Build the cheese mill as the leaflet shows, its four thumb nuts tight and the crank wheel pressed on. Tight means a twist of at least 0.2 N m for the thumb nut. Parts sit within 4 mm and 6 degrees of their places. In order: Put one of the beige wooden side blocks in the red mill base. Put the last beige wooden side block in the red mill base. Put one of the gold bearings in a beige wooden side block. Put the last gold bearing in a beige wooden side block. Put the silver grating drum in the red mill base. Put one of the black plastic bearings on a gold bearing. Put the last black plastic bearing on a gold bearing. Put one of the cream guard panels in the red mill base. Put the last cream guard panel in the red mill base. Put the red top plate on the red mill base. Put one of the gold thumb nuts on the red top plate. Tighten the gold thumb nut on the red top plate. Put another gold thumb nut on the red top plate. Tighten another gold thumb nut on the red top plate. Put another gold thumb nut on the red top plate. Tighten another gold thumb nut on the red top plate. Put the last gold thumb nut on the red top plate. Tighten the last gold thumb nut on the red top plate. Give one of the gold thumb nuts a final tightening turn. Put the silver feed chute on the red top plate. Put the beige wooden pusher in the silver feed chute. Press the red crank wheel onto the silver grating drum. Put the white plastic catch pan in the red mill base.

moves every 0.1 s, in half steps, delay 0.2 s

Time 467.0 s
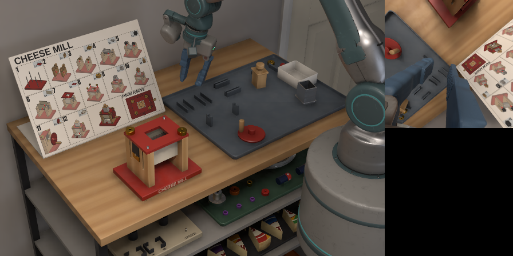C536 R502747653483598507410481539034e570623602

R566506580500520496500
R565508582501520497500
R563508583501518497500
R564510582499518496500
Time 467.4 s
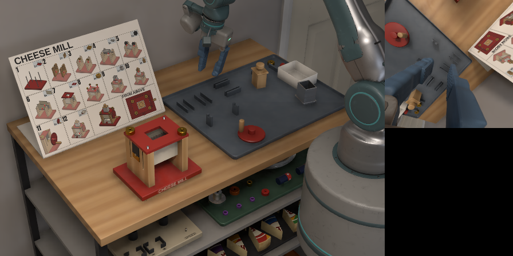C536 R516749670486599507416484551034e575625611

R565510582499520496500
R567510583500520497500
R565508584500518497500
R565508584499518496500
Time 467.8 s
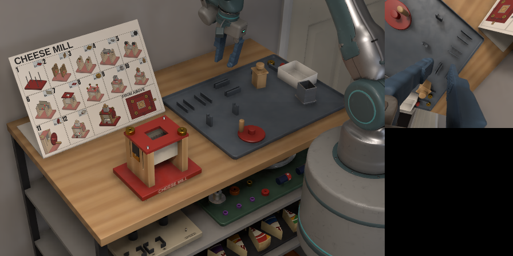C536 R529751688489599507423487563034e578630621

R563506584499520496500
R563506582500520497500
R561506582500518497500
R563512581500518497500
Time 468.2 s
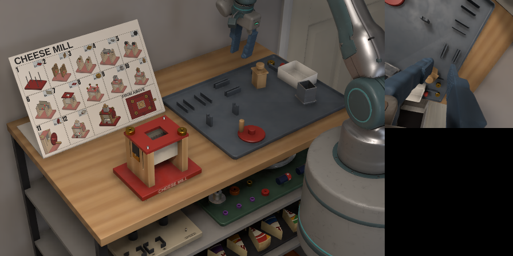C536 R543753708492599507434489574034e583637631

R563520582500516497500
R561530579
R555538575
R544536559
